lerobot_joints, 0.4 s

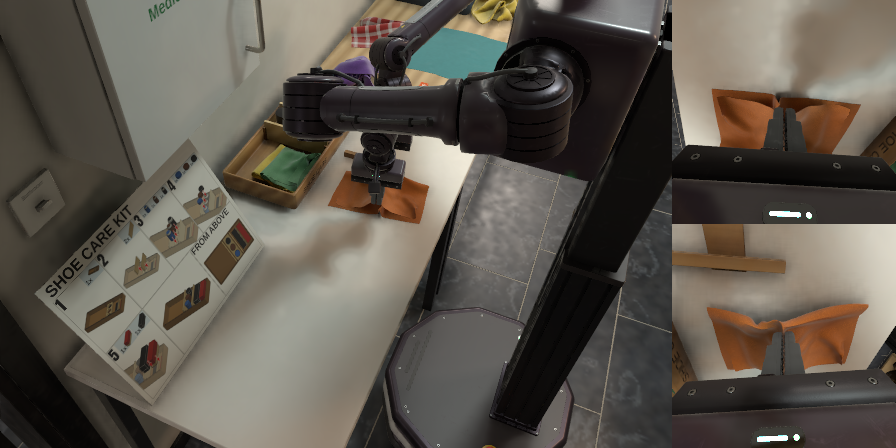R joints 59 44 -95 102 -60 -20 41, 373 -130 819, -3 15 -99, -98 -17 0, 2. L joints 80 7 -123 95 -50 -14 96, 353 -31 819, 2 -12 -99, 98 18 0, 2. Torso joints 821. Base. Camera 51 874 1781, 27 -61 -74, -91 -41 0
{"right_j1.pos": 58.9, "right_j2.pos": 43.8, "right_j3.pos": -95.1, "right_j4.pos": 101.8, "right_j5.pos": -60.5, "right_j6.pos": -20.4, "right_j7.pos": 40.7, "right_grip.pos": 2, "left_j1.pos": 79.6, "left_j2.pos": 6.8, "left_j3.pos": -122.7, "left_j4.pos": 94.6, "left_j5.pos": -49.7, "left_j6.pos": -14.0, "left_j7.pos": 95.6, "left_grip.pos": 2, "t1.pos": 821.1, "forward.pos": 0.0, "left.pos": 0.0, "turn_left.pos": 0.0}

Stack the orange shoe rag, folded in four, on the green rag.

{"right_j1.pos": 58.5, "right_j2.pos": 43.6, "right_j3.pos": -95.3, "right_j4.pos": 101.2, "right_j5.pos": -60.0, "right_j6.pos": -20.6, "right_j7.pos": 40.3, "right_grip.pos": 3, "left_j1.pos": 79.1, "left_j2.pos": 6.5, "left_j3.pos": -122.9, "left_j4.pos": 94.0, "left_j5.pos": -49.5, "left_j6.pos": -14.2, "left_j7.pos": 95.4, "left_grip.pos": 3, "t1.pos": 821.1, "forward.pos": 0.0, "left.pos": 0.0, "turn_left.pos": 0.0}
